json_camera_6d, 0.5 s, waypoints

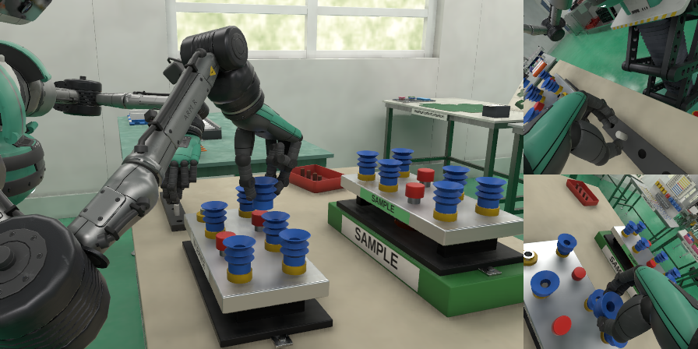R 2 19 695, 0 97 25, 67 -19 72, 30, tips 16 23 124, 24 67 125, 6 69 125, -10 43 56, -22 42 51. L -191 48 1042, -1 98 20, 15 -19 97, 24, tips 15 -27 124, 23 -66 125, 7 -66 125, -9 -40 66, -22 -39 59. Base. Camera 373, 0 -97 -26
{"right": {"position": [0.002, 0.019, 0.695], "rotation": [-0.743, -0.172, 0.647, 0.669, -0.188, 0.719], "gripper": 0.030, "thumb": [0.016, 0.023, 0.124], "index": [0.024, 0.067, 0.125], "middle": [0.006, 0.069, 0.125], "ring": [-0.010, 0.043, 0.056], "little": [-0.022, 0.042, 0.051]}, "left": {"position": [-0.191, 0.048, 1.042], "rotation": [-0.989, -0.037, 0.145, 0.149, -0.194, 0.970], "gripper": 0.024, "thumb": [0.015, -0.027, 0.124], "index": [0.023, -0.066, 0.125], "middle": [0.007, -0.066, 0.125], "ring": [-0.009, -0.040, 0.066], "little": [-0.022, -0.039, 0.059]}, "base": [0.000, 0.000, 0.000]}

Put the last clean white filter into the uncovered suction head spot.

{"right": {"position": [0.001, 0.020, 0.695], "rotation": [-0.744, -0.179, 0.644, 0.668, -0.188, 0.720], "gripper": 0.016, "thumb": [0.019, 0.058, 0.111], "index": [0.021, 0.049, 0.118], "middle": [0.006, 0.051, 0.117], "ring": [-0.010, 0.044, 0.055], "little": [-0.022, 0.042, 0.051]}, "left": {"position": [-0.193, 0.063, 1.046], "rotation": [-0.988, -0.042, 0.146, 0.151, -0.192, 0.970], "gripper": 0.023, "thumb": [0.015, -0.029, 0.124], "index": [0.023, -0.064, 0.125], "middle": [0.007, -0.063, 0.125], "ring": [-0.009, -0.040, 0.066], "little": [-0.021, -0.039, 0.059]}, "base": [0.000, 0.000, 0.000]}
